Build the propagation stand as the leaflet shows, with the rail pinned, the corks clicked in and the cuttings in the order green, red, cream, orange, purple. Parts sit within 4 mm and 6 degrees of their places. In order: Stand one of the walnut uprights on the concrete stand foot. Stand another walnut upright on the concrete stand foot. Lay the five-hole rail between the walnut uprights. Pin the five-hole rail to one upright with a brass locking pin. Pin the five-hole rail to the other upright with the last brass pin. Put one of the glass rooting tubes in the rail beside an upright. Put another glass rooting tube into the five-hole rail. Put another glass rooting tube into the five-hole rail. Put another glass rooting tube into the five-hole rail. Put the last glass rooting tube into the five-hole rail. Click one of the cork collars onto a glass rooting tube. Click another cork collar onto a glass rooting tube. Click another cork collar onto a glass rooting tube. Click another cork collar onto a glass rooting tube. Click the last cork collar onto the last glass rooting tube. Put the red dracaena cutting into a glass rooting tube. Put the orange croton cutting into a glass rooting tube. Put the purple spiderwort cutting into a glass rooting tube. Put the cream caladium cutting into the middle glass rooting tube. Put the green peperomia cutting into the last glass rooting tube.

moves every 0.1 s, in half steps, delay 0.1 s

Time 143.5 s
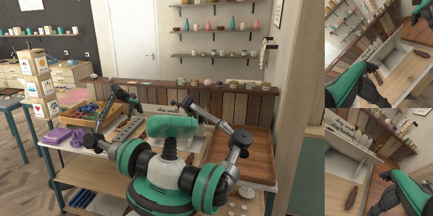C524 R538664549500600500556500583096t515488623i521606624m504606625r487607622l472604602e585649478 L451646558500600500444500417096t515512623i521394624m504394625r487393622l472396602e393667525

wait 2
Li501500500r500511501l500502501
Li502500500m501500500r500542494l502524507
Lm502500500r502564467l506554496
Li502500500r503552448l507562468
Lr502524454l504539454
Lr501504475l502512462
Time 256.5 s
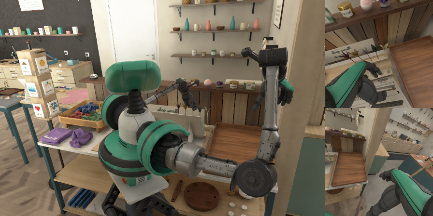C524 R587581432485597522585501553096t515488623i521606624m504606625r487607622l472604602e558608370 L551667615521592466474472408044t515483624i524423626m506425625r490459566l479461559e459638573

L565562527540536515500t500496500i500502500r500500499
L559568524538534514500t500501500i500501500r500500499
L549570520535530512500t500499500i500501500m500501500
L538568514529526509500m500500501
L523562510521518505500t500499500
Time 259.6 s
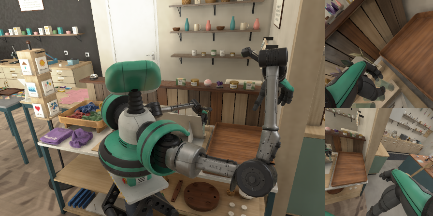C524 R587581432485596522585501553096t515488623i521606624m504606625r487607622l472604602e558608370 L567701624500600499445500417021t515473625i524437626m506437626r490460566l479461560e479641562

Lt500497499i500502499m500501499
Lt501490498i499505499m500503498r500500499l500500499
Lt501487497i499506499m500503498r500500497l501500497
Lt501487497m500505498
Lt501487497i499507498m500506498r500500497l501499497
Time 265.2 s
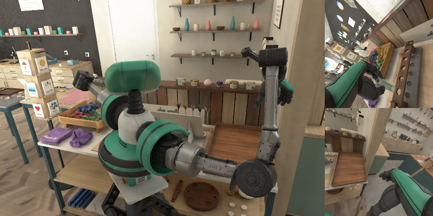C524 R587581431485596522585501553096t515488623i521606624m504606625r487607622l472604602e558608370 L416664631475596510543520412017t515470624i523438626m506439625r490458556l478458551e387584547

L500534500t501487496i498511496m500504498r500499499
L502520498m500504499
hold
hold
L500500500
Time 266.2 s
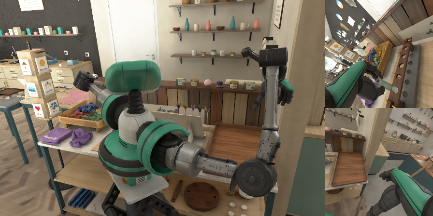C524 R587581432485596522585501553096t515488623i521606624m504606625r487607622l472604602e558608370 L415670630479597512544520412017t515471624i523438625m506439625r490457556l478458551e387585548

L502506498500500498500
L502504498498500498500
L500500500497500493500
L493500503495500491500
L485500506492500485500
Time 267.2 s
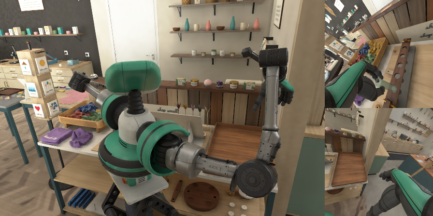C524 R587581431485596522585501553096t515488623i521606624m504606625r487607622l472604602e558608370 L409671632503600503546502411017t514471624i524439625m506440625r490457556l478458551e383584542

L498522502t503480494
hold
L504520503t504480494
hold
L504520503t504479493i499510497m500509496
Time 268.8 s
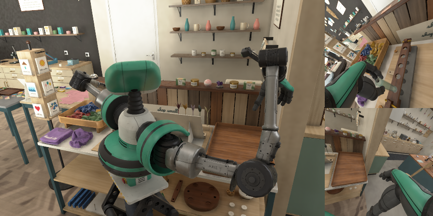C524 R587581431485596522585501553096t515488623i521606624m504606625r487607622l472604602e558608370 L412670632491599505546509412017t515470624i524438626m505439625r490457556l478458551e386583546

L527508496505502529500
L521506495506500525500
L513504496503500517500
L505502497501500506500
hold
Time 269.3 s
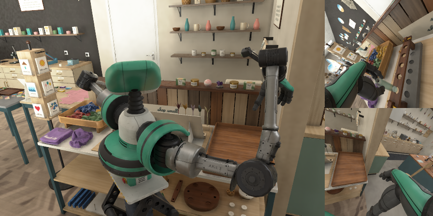C524 R587581432485596522585501553096t515488623i521606624m504606625r487607622l472604602e558608370 L416671631469595510542522412017t515470624i524438626m505439625r490457556l478458551e390586552

hold
Lt500486496i499509497
L494498497503500496500
L491498492505500495500
L495502493505500495500
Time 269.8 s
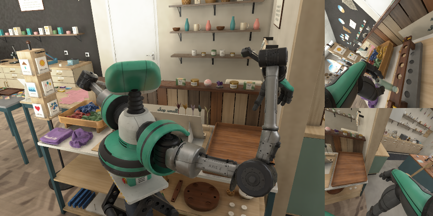C524 R587581432485596522585501553096t515488623i521606624m504606625r487607622l472604602e558608370 L416671631471595511542523412017t514470624i525438626m505439625r490457556l478458551e389585551

L501506496
L502504498500500498500
L502502498498500498500
L498500502495500493500
L491498503494500487500
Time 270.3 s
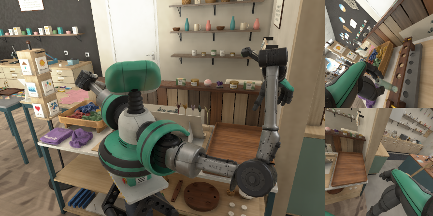C524 R587581432485596522585501553096t515488623i521606624m504606625r487607622l472604602e558608370 L416672630474596512543522412017t514470624i525438626m505439625r490457556l478458551e388585550

L481498505493500481500
L472498510492500476500
L468502513490500476500t501485496m501507497
L469506513490500476500t501483495i497510497m500508497
L480512509494500485500t502481494i497511496m500509496
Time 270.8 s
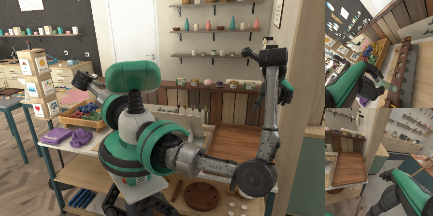C524 R587581432485596522585501553096t515488623i521606624m504606625r487607622l472604602e558608370 L411672632491599505546508411017t514470624i525438626m506439625r490457556l478458551e386583545

L493514503t502480494
L500510500t502483495i498510497m500508497
Lt502486496i498508497m500506497
hold
hold
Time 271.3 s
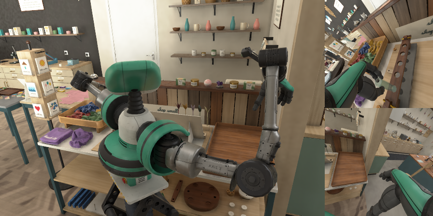C524 R587581432485596522585501553096t515488623i521606624m504606625r487607622l472604602e558608370 L409675633498600502546503411017t514471624i524438625m506439625r490457556l478458551e385584545

L502522498
L507542497501500504500
L506550501
L504550503
L500548502
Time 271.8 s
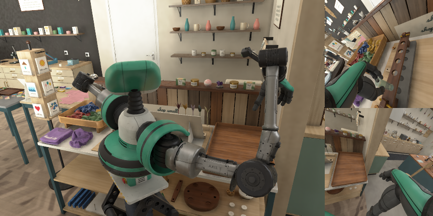C524 R587581432485596522585501553096t515488623i521606624m504606625r487607622l472604602e558608370 L410682633496600503546504411017t514471624i523438625m506439625r490457556l478458551e386587549

L500542498
L498526498
hold
hold
hold
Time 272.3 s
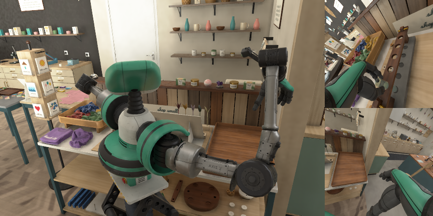C524 R587581432485596522585501553096t515488623i521606624m504606625r487607622l472604602e558608370 L409692633496600503546504411017t514471624i523438625m506439625r490457556l478458551e388591553

hold
hold
L502498500
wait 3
L498500500
L498502502498500502500
L498506502
L500506502
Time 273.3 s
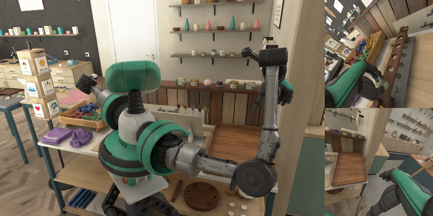C524 R587581432485596522585501553096t515488623i521606624m504606625r487607622l472604602e558608370 L409692633495600502546504411017t514471624i523438625m506439625r490457556l478458551e388591553

L500506500
L500508498
L500510498
L500510500
hold
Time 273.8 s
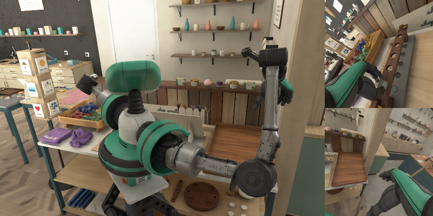C524 R587581432485596522585501553096t515488623i521606624m504606625r487607622l472604602e558608370 L409694633495600502546504411017t514471624i523438625m506439625r490457556l478458551e388592554

L500502500
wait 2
Lt500493498i500504499m500503499
Lt500499500i500501500m500501500
Lt500501500i500499500m500499500
Lt500501500i499498500m500498500
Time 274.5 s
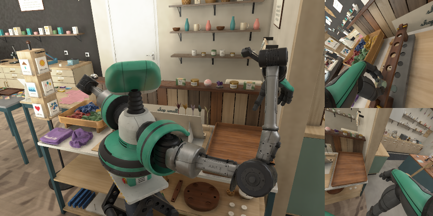C524 R587581432485596522585501553096t515488623i521606624m504606625r487607622l472604602e558608370 L409695633495600502546504411018t514471624i524438625m506439625r490457556l478458551e388592554

Lt500502500i499497500m500497500
Lt500502500i500497500m500497500
Lt501508500i500491500m500491500r500502504l500501502
Lt501507500m500491500l501502505
Lr500502507l500501504
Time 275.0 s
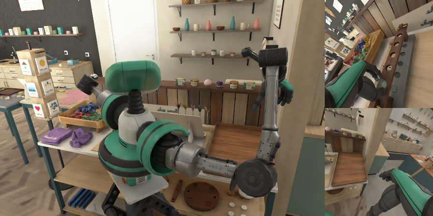C524 R587581432485596522585501553096t515488623i521606624m504606625r487607622l472604602e558608370 L409695633495600502546504411031t514477624i523430626m506432625r490458557l478459552e389592554

Lt501502500m501496500l500501502
Lr500500504l500500502
Lr500500502
Lr500500502
Lr500500502l500500502
hold
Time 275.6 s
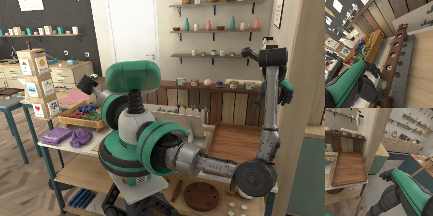C524 R587581432485596522585501553096t515488623i521606624m504606625r487607622l472604602e558608370 L409695633495600502546504411040t515481624i523427626m507426625r490459565l478460558e389592554

hold
L500476500r500501501l501500501
L504452501500502500500
L523446506497506495500
L548454514493510491500
L574472520493514491500
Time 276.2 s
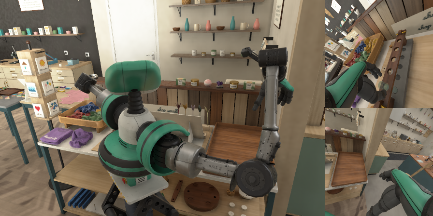C524 R587581431485596522585501553096t515488623i521606624m504606625r487607622l472604602e558608370 L415685634499600500542501409040t515481624i523427626m507426625r490460567l479460559e388589552

L593492523493518491500
L601504524493518491500
L603510525493518491500
L602510523495518491500
L600508522495520491500
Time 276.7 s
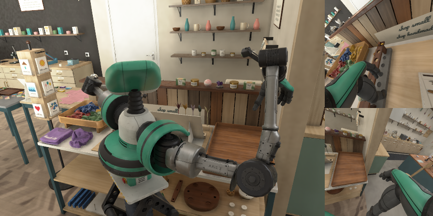C524 R587581432485596522585501553096t515488623i521606624m504606625r487607622l472604602e558608370 L439685640505600494528492404040t515481624i523427626m507426625r490460567l479460559e392596559

L598510518497520491500
L599512514499520492500
L602512508499522494500
L604510507499524494500
L603508502501524494500
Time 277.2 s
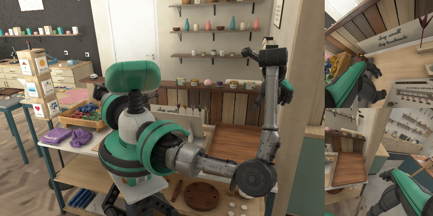C524 R587581432485596522585501553096t515488623i521606624m504606625r487607622l472604602e558608370 L470688645511599489505488401040t515481624i523427626m507426625r490460567l479460559e405612571

L604506499503526494500
L604504497503526496500
L606500495503526496500
L607498487505528497500e560532516
L608498481507530497500
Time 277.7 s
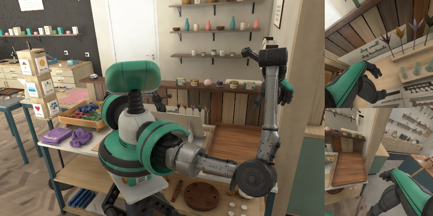C524 R587581432485597522585501553096t515488623i521606624m504606625r487607622l472604602e558608370 L496689644511599487482489402040t515481624i523427626m507426625r490460567l479460559e417622575

L606496481506530499500
L605496478506530501500
L604492472508530501500
L601490466510532502500
L599490465510532504500
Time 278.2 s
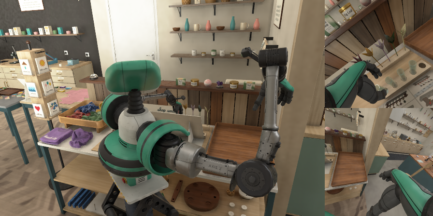C524 R587581432485597522585501553096t515488623i521606624m504606625r487607622l472604602e558608370 L528688637507599491452495413040t515481624i523427626m507426625r490460567l479460559e439630578

L598490467511532506500
L599494465511534506500
L593504466512532504500
L565522476508522503500e555504487
L534536487504512503500
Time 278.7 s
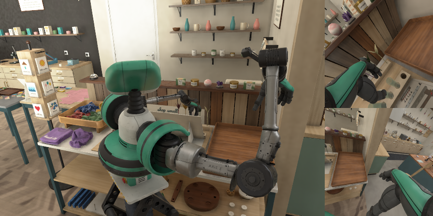C524 R587581432485596522585501553096t515488623i521606624m504606625r487607622l472604602e558608370 L552689629500600499429499430040t515481624i523427626m507426625r490460567l479460559e459633575

L513526496
L502508498
hold
hold
L500514502500500498500
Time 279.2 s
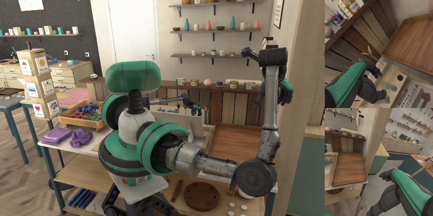C524 R587581432485596522585501553096t515488623i521606624m504606625r487607622l472604602e558608370 L554692629499600499428499431040t515481624i523427626m507426625r490460567l479460559e461634574

L500528502
L498532500500498498500
L498526502
L498524500502500498500
L498520500
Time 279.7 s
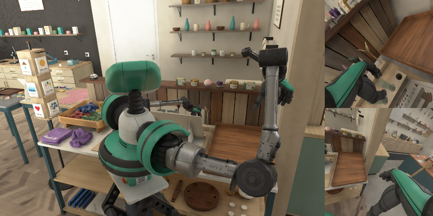C524 R587581432485596522585501553096t515488623i521606624m504606625r487607622l472604602e558608370 L554699629501600500428500430040t515481624i523427626m507426625r490460567l479460559e461636573

L500512500
hold
hold
hold
L498498500t500495500i500505500m500505500
L498496500
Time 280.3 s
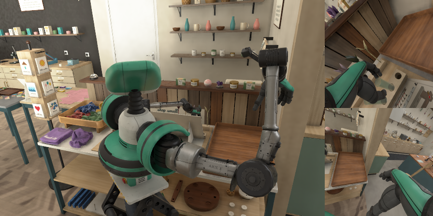C524 R587581432485596522585501553096t515488623i521606624m504606625r487607622l472604602e558608370 L554701629501600501428501430038t515480624i523427626m507427625r490460567l479460559e461637572

Lt500495500i500506500
Lt500495500i500506500m500505500
Lt500496500i500506500
Lt500496500i500506500m500504500
Lt500495500i500506500m500505500
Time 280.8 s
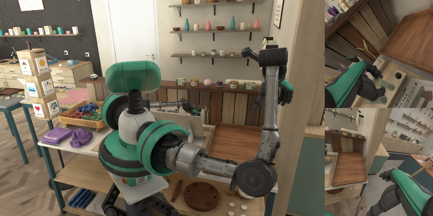C524 R587581432485596522585501553096t515488623i521606624m504606625r487607622l472604602e558608370 L553701629501600501428501430023t515473625i523436626m507434625r490460567l479460559e461637572

Lt500500499i500501500
Lm500505500
Li500500499m500505500
Lt500496500i500504499m500501500
Lt501487498i499508498m499503498r500499498l500500499
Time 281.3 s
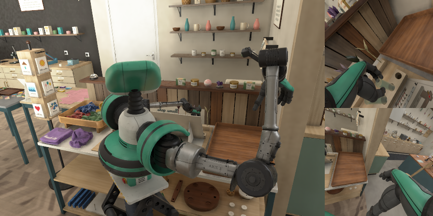C524 R587581432485596522585501553096t515488623i521606624m504606625r487607622l472604602e558608370 L554701629501600501428501430021t515474624i524438626m507440626r490460567l479460559e461637572

Lt502479495i498511497m499506497r500500497l500500497
Lm499507496
Lt502486496i499509497m500505498r500500497
Li499510497r500500497l501499498
Lr500500497l501499498
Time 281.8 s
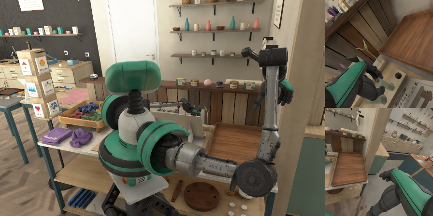C524 R587581432485596522585501553096t515488623i521606624m504606625r487607622l472604602e558608370 L554701629501600500428501430017t515471624i524438626m506440625r490460562l479460556e461637572

Lr500500497l501499498
Lr500500497l500500498
L500496500
L500476500r500499497l500500498
L500454498
L498444498
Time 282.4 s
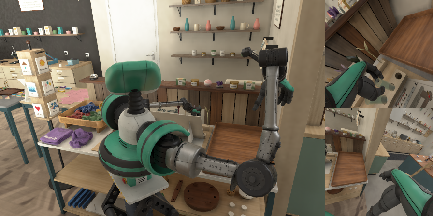C524 R587581432485596522585501553096t515488623i521606624m504606625r487607622l472604602e558608370 L554697629501600501428501430017t515471624i525438626m506440625r490460558l479459552e460636573

L498442500498498502500r499499499l500499499
L509428506494496501500
L518412513490492498500
L509404522488482498500r500498499
L488406526488470500500e515454505
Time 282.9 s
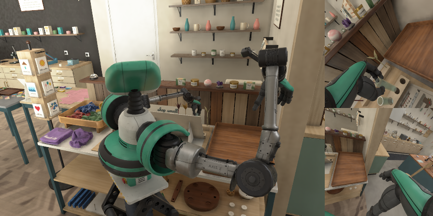C524 R587581432485596522585501553096t515488623i521606624m504606625r487607622l472604602e558608370 L555680630502600497431499428017t515471624i525438626m506440625r490459557l478458551e462630574

L451422527492462501500e477462515
L419440525497460504500t502485496i498511497e444474521
L399458524501460506500t502483495i497512496m500506497
L392472519503462507500t503481494m500507497
L391478513505464509500t503480493i497513495
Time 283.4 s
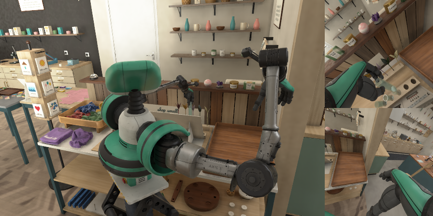C524 R587581432485596522585501553096t515488623i521606624m504606625r487607622l472604602e558608370 L537660637502600492462494408017t515471624i524439626m506440625r490457556l478458551e449621579

L391480511504466511500
L389484508504468511500
L389490508506470511500
L389494508506472511500
L389498508506472511500
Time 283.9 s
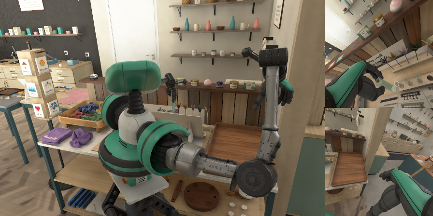C524 R587581432485596522585501553096t515488623i521606624m504606625r487607622l472604602e558608370 L510656639496600498490497401017t515471624i524439626m506440625r490457556l478458551e432619579

L389498508508474511500
L389500508508474511500
L389500508507474509500
L389500508507476509500
L391500509509478509500
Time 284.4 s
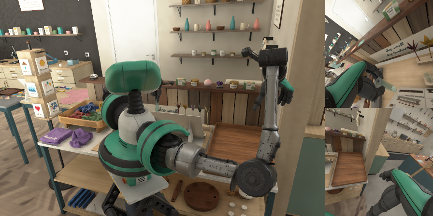C524 R587581432485596522585501553096t515488623i521606624m504606625r487607622l472604602e558608370 L479656642488599503515505401017t515471624i524439626m506440625r490457556l478458551e413615575

L394502507509478509500t503484495i498512495m500506497
L392504507509478509500t503486496i498511496m500505498
L390502504509480509500t502487496m500504498e447476465
L392506505507482507500i497510497e451478464
L395510507507482505500t502485496e457480465
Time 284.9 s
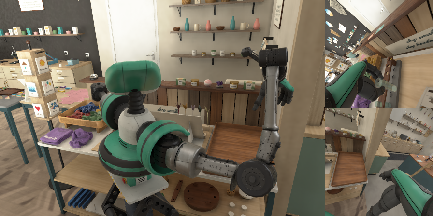C524 R587581432485596522585501553096t515488623i521606624m504606625r487607622l472604602e558608370 L449656643478597508534515407017t515471624i524439625m506440625r490457556l478458551e398607566

L395516507505486507500t502486497e459480463
L403520509503492505500
L430528505
L460534500
L484536499t502486496
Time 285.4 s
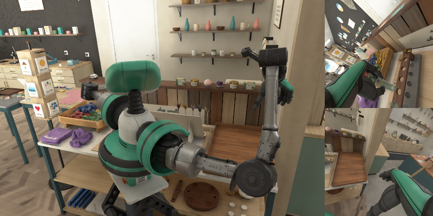C524 R587581432485596522585501553096t515488623i521606624m504606625r487607622l472604602e558608370 L422663645474596509543520412018t515471624i523438626m506439625r490457556l478458551e388602556

L496534499
L502522498
hold
hold
hold
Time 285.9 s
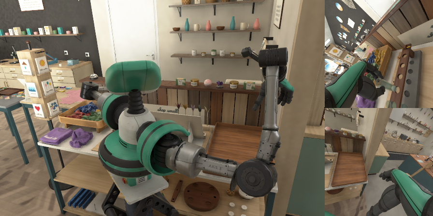C524 R587581432485596522585501553096t515488623i521606624m504606625r487607622l472604602e558608370 L421669645474596509543520412018t515471624i523438626m506439625r490457556l478458551e388602557

L500504498504500501500
L501508496506500499500
L501510496
L502510498
L504504501498500498500
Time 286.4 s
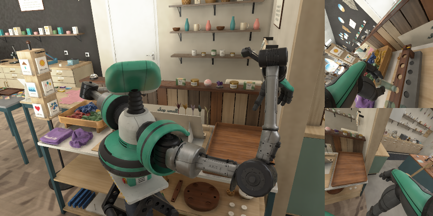C524 R587581432485596522585501553096t515488623i521606624m504606625r487607622l472604602e558608370 L421670644474596512543523413018t515471624i523438626m506439625r490457556l478458551e388602557

L502500500499500496500
L498498502497500491500
L491498503496500489500
L481496507493500483500
L472498512490500476500
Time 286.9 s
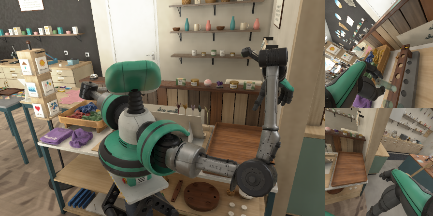C524 R587581432485596522585501553096t515488623i521606624m504606625r487607622l472604602e558608370 L421671644479597510544518412018t515471624i523438626m506439625r490457556l478458551e387602556

L468502513490500474500t501485496i498512496m500504499
L468506511492500476500t501483495i498513496
L479512507494500485500t501481494i498514495m500506498
L493512503t502480493m500507497
L502508500t502487496i498511496m500504498
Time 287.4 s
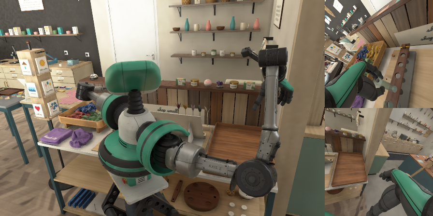C524 R587581432485596522585501553096t515488623i521606624m504606625r487607622l472604602e558608370 L414673647500600502546502411017t514471624i524439626m506439625r490457556l478458551e384601552

hold
L500500498
Lt503486496
hold
hold
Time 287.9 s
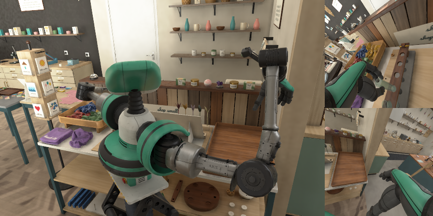C524 R587581432485596522585501553096t515488623i521606624m504606625r487607622l472604602e558608370 L414674647500600502546502411017t514471624i524439625m506439625r490457556l478458551e384602552

L502522500502500502500
L504546501501500504500
L504554503
L502552502
L500548500502500500500
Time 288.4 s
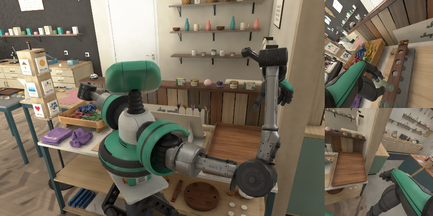C524 R587581432485596522585501553096t515488623i521606624m504606625r487607622l472604602e558608370 L415683647498600502546503411017t514471624i524439625m506439625r490457556l478458551e387603556

L500544498m500503499
L500526498
hold
hold
hold
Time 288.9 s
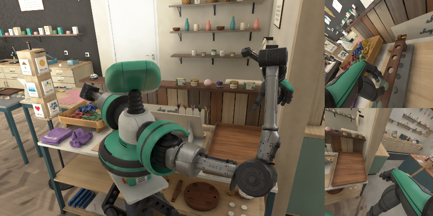C524 R587581432485596522585501553096t515488623i521606624m504606625r487607622l472604602e558608370 L415691647498600503546504411017t514471624i524439625m506439625r490457556l478458551e388604557

hold
L498498498
L498500498
L498504500
L500506500
L500508500
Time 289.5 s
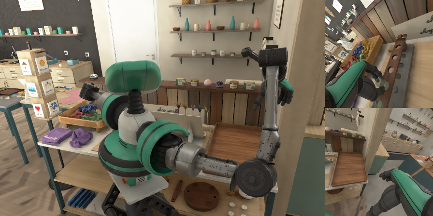C524 R587581432485596522585501553096t515488623i521606624m504606625r487607622l472604602e558608370 L415691647498600503546504411017t514471624i524439625m506439625r490457556l478458551e388604558

L500508500
L500508498
L500506498
L500504500
hold
